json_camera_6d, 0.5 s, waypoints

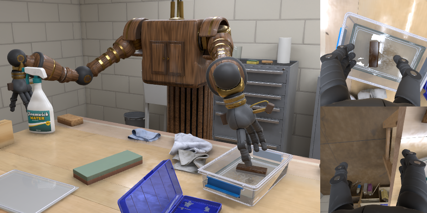R -613 17 1470, 1 97 25, 86 12 -49, 126, tips 0 -75 145, 23 74 147, 0 74 147, -23 74 147. L 262 134 933, 33 94 11, -44 26 -86, 94, tips 0 59 146, 23 -53 147, 0 -53 147, -23 -52 147. Camera 436, -1 -97 -25
{"right": {"position": [-0.613, 0.017, 1.470], "rotation": [0.509, -0.218, 0.833, 0.861, 0.119, -0.495], "gripper": 0.126, "thumb": [0.000, -0.075, 0.145], "index": [0.023, 0.074, 0.147], "middle": [0.000, 0.074, 0.147], "ring": [-0.023, 0.074, 0.147]}, "left": {"position": [0.262, 0.134, 0.933], "rotation": [0.833, -0.237, -0.501, -0.443, 0.259, -0.858], "gripper": 0.094, "thumb": [0.000, 0.059, 0.146], "index": [0.023, -0.053, 0.147], "middle": [0.000, -0.053, 0.147], "ring": [-0.023, -0.052, 0.147]}}

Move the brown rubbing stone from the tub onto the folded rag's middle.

{"right": {"position": [-0.613, 0.017, 1.470], "rotation": [0.509, -0.218, 0.833, 0.861, 0.119, -0.495], "gripper": 0.126, "thumb": [0.000, -0.075, 0.145], "index": [0.023, 0.074, 0.147], "middle": [0.000, 0.074, 0.147], "ring": [-0.023, 0.074, 0.147]}, "left": {"position": [0.261, 0.165, 0.941], "rotation": [0.832, -0.237, -0.501, -0.444, 0.258, -0.858], "gripper": 0.063, "thumb": [0.000, 0.044, 0.145], "index": [0.023, -0.033, 0.147], "middle": [0.000, -0.037, 0.147], "ring": [-0.023, -0.037, 0.147]}}
